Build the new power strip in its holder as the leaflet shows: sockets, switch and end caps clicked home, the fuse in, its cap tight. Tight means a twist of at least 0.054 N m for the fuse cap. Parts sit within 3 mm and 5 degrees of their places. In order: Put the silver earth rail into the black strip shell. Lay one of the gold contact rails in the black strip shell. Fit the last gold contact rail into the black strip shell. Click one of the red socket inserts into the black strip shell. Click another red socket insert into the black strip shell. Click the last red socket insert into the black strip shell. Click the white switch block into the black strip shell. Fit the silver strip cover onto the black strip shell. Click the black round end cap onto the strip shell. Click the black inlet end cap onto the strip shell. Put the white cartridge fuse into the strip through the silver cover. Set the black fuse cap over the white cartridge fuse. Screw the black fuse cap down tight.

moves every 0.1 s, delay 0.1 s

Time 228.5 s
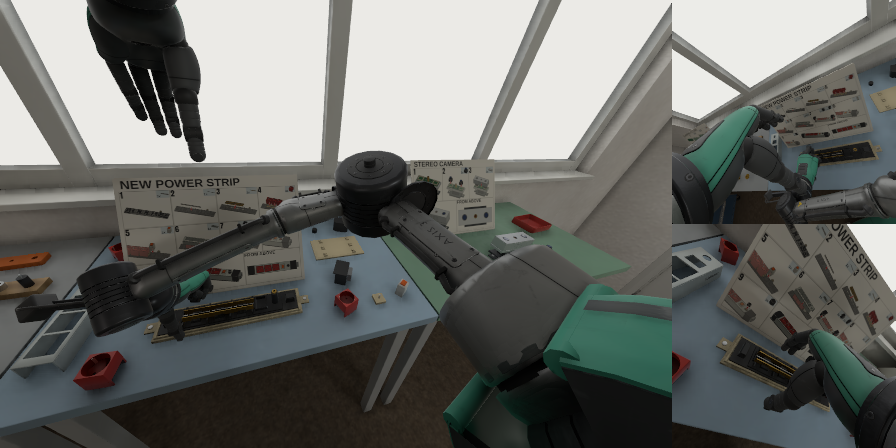C534 R432602319501600508480493598077t516500625i523592625m506593625r490540566l478539559e516532322 L456519324501600499557499418096t515512623i521394624m504394625r487393622l472396602e419515252

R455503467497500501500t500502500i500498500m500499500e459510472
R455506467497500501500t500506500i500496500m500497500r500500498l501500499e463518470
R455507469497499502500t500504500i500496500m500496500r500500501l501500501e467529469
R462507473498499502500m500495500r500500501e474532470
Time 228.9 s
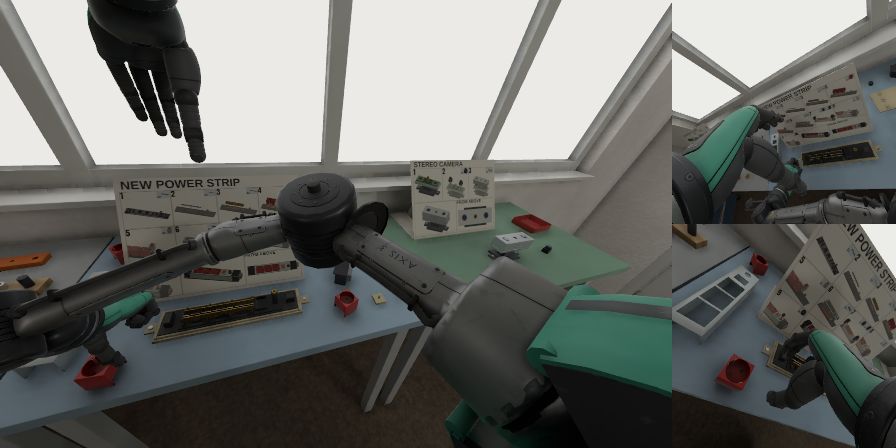C533 R411605304500600502480498598059t515510624i523584625m506585625r490540565l479539559e495541307 L456520324501600499557499418096t515512623i521394624m504394625r487393622l472396602e419516252

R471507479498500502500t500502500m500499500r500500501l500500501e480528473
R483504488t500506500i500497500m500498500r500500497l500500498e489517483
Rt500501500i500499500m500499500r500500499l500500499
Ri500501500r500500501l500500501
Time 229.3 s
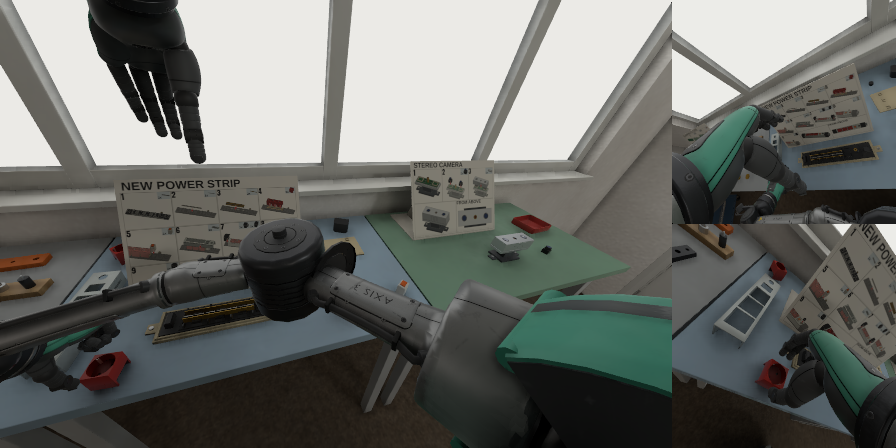C533 R403607298500600500480500598052t515514624i523580625m506582625r490540565l479539559e490548300 L456520324501600499557499418096t515512623i521394624m504394625r487393622l472396602e419516252

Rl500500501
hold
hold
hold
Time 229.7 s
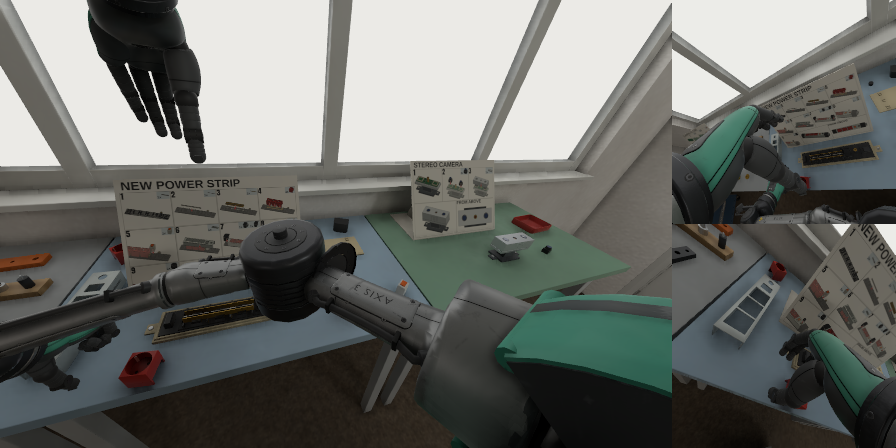C533 R403607298499600500480500598055t515512624i523582625m506582625r490540566l479539560e490548300 L456520324501600499557499418096t515512623i521394624m504394625r487393622l472396602e419516252

hold
R513493502500501500500e509502511
R527487504500502500500
R539488506500503500500
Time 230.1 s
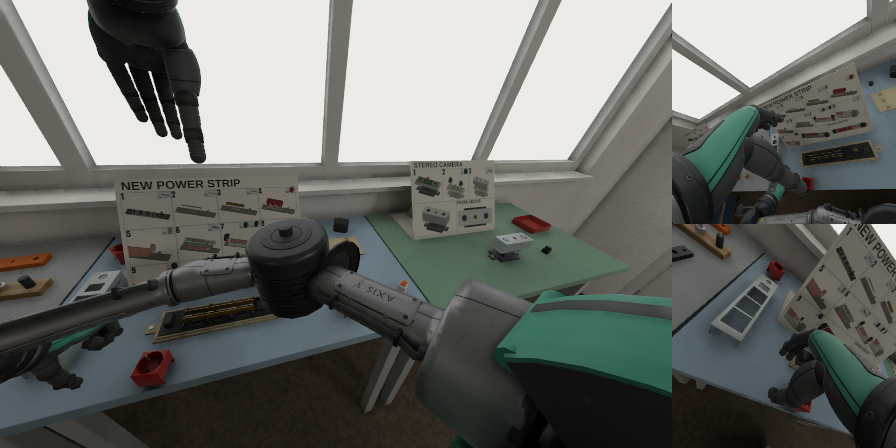C533 R408605299499600500481500598055t515512624i523582625m506582625r490540566l479539560e494549304 L456520324501600499557499418096t515512623i521394624m504394625r487393622l472396602e419516252

R542495506
R536506504500502499500
R524513503500502499500
R512511501
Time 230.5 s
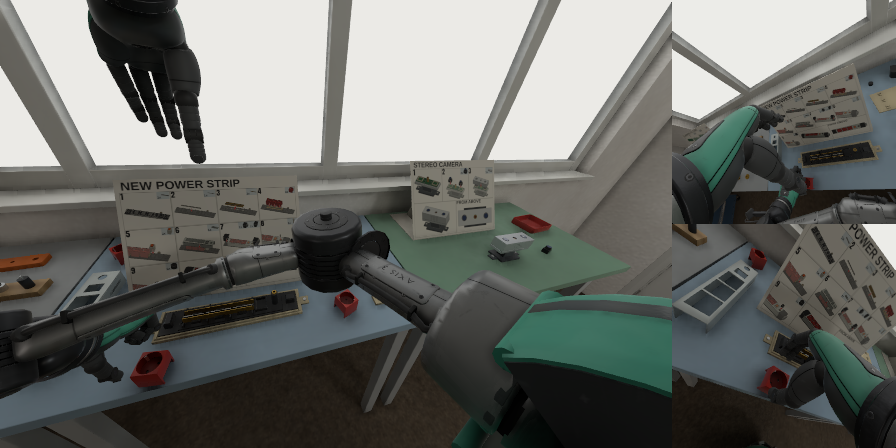C533 R421605301498600501484499599055t515512624i523582625m506582625r490540566l479539560e502550312 L456520324501600499557499418096t515512623i521394624m504394625r487393622l472396602e418516251

hold
hold
hold
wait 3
R500499500
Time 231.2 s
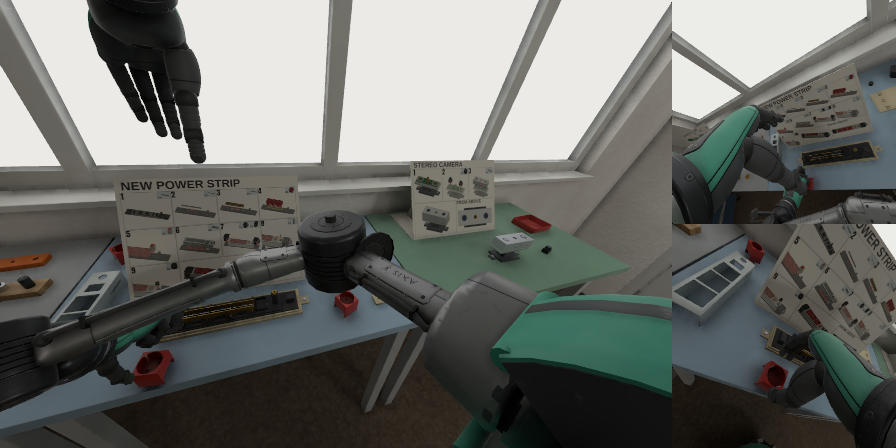C533 R423607301499600501484499599055t515512624i523582625m506582625r490540566l479539560e504551313 L456520324501600499557499418096t515512623i521394624m504394625r487393622l472396602e419516252

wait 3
R503509500500501500500
R505518500
R505520500e502507500
R502515500e501504500
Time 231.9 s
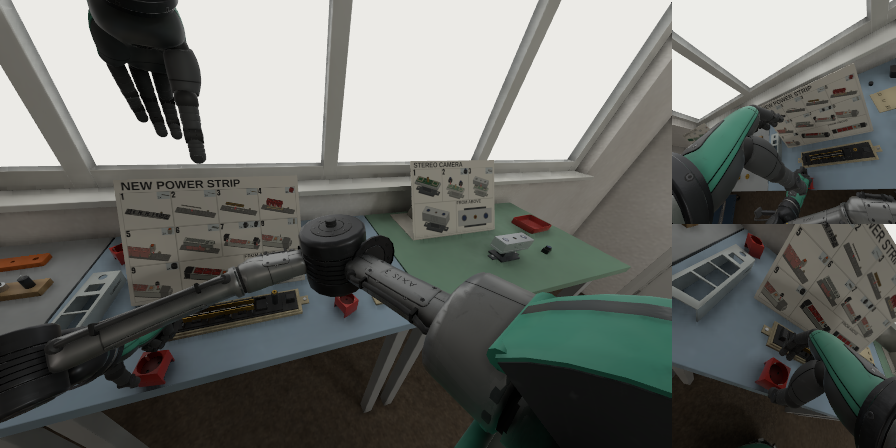C533 R424612302499600501485499599055t515512624i523582625m506582625r490540566l479539560e505553313 L456520324501600499557499418096t515512623i521394624m504394625r487393622l472396602e419516252

R501508500
R500503499
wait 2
Rt500505500i500495500m500495500
hold
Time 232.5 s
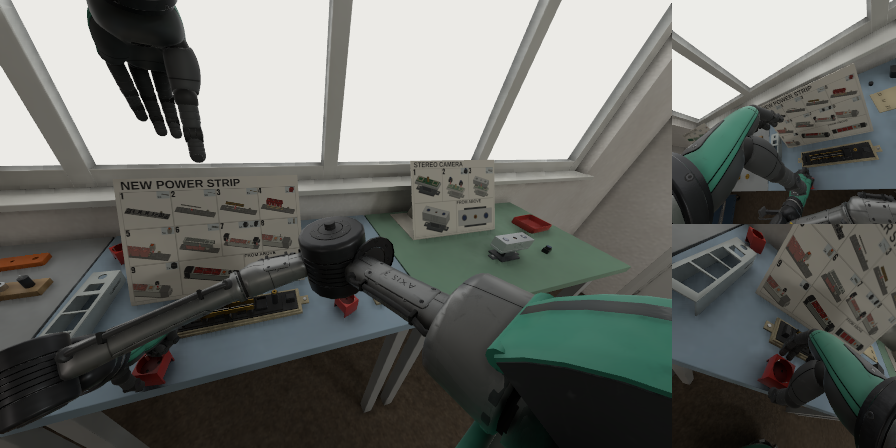C533 R424615301499600501485499599055t515512624i523582625m506582625r490540566l479539560e505554313 L456520324501600499557499418096t515512623i521394624m504394625r487393622l472396602e419516252

Rt500505500i500495500m500495500
Rt500504500i500495500m500495500
Rt500504500i500495500m500495500
Rt500504500i500495500m500495500
